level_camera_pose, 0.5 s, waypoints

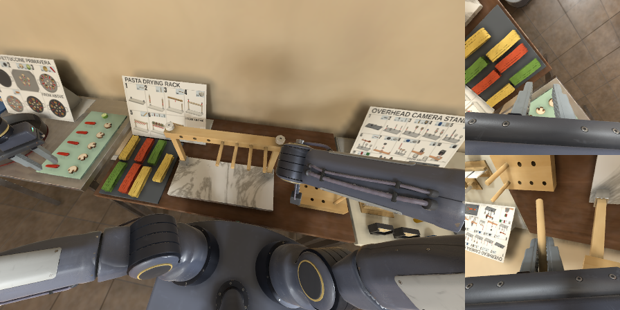R 233 469 279, 47 76 44, -88 39 27, 11. L -553 429 261, 0 100 0, -80 0 -60, 30. Base. Camera 732, 0 83 56, 100 0 0
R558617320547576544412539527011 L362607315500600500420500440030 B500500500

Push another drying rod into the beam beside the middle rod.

R534604319532578555422554468000
